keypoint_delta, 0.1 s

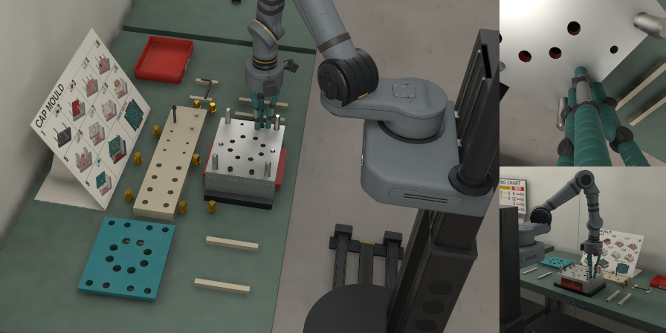R 81 1202 1411, 2 100 0, -96 2 29, 19. Base. Camera 1304, 3 70 72, 100 -4 0

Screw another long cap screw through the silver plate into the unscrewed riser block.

R500500500490500497510500503 B500500500
